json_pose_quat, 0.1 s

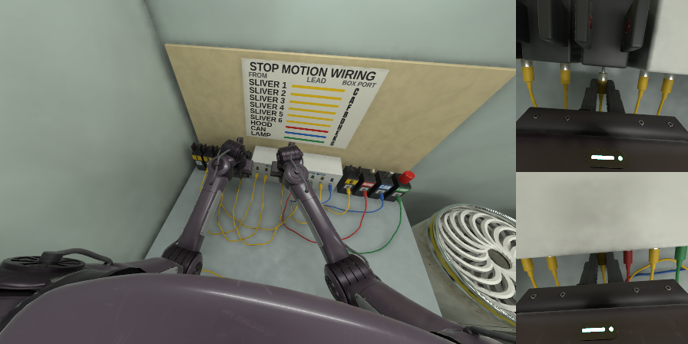R 573 -20 68, 25 -1 -97, -2 -100 0, 13. L 568 164 68, 26 -1 -96, -2 -100 0, 13. Base. Head 10 52. Camera 125 14 679, 61 11 -79, 17 -98 0
{"right": {"position": [0.573, -0.020, 0.068], "rotation": [0.003, 0.992, -0.010, 0.126], "gripper": 0.013}, "left": {"position": [0.568, 0.164, 0.068], "rotation": [0.001, 0.991, -0.012, 0.133], "gripper": 0.013}, "base": [0.000, 0.000, 0.000], "head": [0.175, 0.906]}

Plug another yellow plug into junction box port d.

{"right": {"position": [0.575, -0.019, 0.066], "rotation": [0.002, 0.991, -0.010, 0.132], "gripper": 0.000}, "left": {"position": [0.569, 0.164, 0.067], "gripper": 0.000}}
